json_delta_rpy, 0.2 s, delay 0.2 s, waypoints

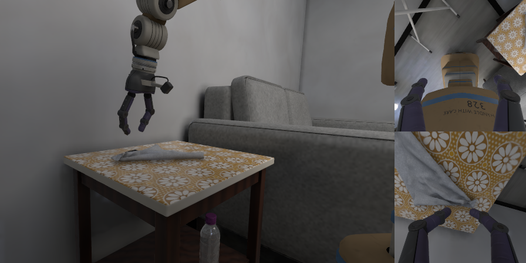R 499 -474 591, 17 -16 -97, 52 85 -5, 35, tips 0 -26 146, 0 26 147. L 284 -10 919, 0 0 -100, 0 -100 0, 126, tips 0 75 146, 0 -74 147. Camera 386 98 650, -9 -99 -11, -100 9 3

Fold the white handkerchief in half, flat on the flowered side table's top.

{"right": {"position": {"x": -51.9, "y": -30.4, "z": 29.2}, "rotation": {"roll": 5.0, "pitch": 6.0, "yaw": 4.4}, "thumb": {"thumb_x": 0.0, "thumb_y": 0.1, "thumb_z": 0.0}, "index": {"index_x": 0.0, "index_y": -0.1, "index_z": 0.1}}, "left": {"position": {"x": 0.4, "y": -0.1, "z": 0.0}, "rotation": {"roll": 0.0, "pitch": -0.2, "yaw": 0.0}}}
